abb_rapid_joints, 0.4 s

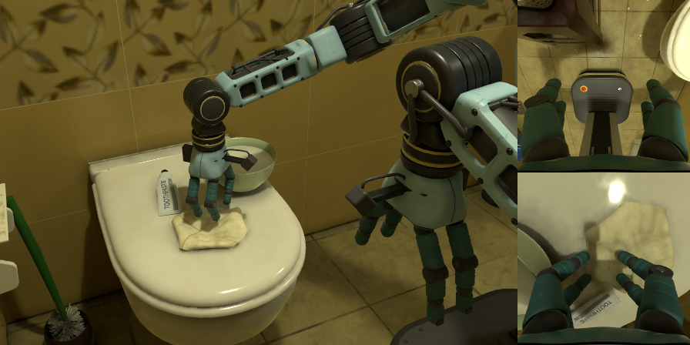R joints 12 54 -22 75 57 -76 -46, 424 -474 32, 0 0 -100, 69 72 0, 37, tips 19 -27 131, 19 27 131, -19 27 131, -19 -27 131. L joints 50 12 -65 111 56 -115 173, 348 -12 232, 0 0 -100, 0 -100 0, 112, tips 19 66 131, 19 -66 131, -19 -66 131, -19 66 131. Torso joints 443. Camera 677 314 629, -34 -77 -54, -91 41 0
T_ROB_R: MoveAbsJ [12.2,53.7,-21.6,74.9,56.7,-76.1,-46.1], vmax, fine, tool0;
T_ROB_R: g_MoveTo 37.2;
T_ROB_R: Set_thumb [18.6,-26.6,131.0];
T_ROB_R: Set_index [18.6,26.8,131.2];
T_ROB_R: Set_middle [-18.6,26.8,131.2];
T_ROB_R: Set_ring [-18.6,-26.8,131.2];
T_ROB_L: MoveAbsJ [50.3,11.6,-64.6,111.2,56.0,-115.1,172.6], vmax, fine, tool0;
T_ROB_L: g_MoveTo 111.7;
T_ROB_L: Set_thumb [18.6,66.1,131.1];
T_ROB_L: Set_index [18.6,-66.0,131.1];
T_ROB_L: Set_middle [-18.6,-66.0,131.1];
T_ROB_L: Set_ring [-18.6,66.1,131.1];
Set_torso [443.2];

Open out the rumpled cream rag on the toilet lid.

T_ROB_R: MoveAbsJ [12.4,53.0,-22.0,73.9,56.2,-75.3,-46.5], vmax, fine, tool0;
T_ROB_R: g_MoveTo 37.6;
T_ROB_R: Set_thumb [18.6,-26.8,131.1];
T_ROB_R: Set_index [18.6,27.2,131.2];
T_ROB_R: Set_middle [-18.6,27.2,131.2];
T_ROB_R: Set_ring [-18.6,-27.2,131.2];
